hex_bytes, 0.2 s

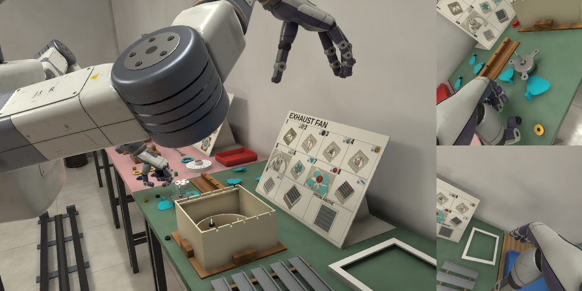R 154 86 676, 0 100 0, 98 0 17, 96, tips 15 -12 123, 21 106 124, 4 106 125, -13 107 122, -28 104 102. L -251 507 1211, -3 100 -3, -100 -3 9, 14, tips 17 -26 106, 17 -68 107, 6 -43 74, -10 -40 66, -22 -39 59. Base. Camera 1346, -2 29 96, 100 8 0

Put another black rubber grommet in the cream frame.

8008008008008008000008008008008008008008008008008008008008008008007B484584885E7B5A3AD90800800800800800800800800800800800800800800800800800800
